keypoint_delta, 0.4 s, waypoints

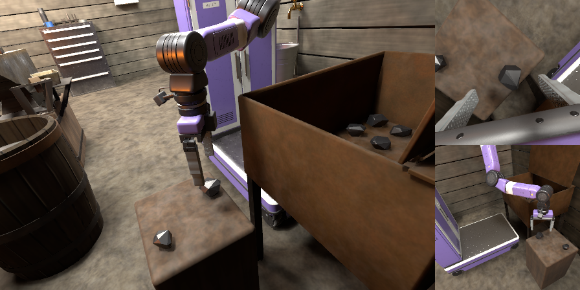R -76 319 443, 0 100 -1, 16 1 99, 110. Camera 406, -7 51 85, 99 13 0

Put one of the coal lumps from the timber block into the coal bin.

R501508504505501501499499502
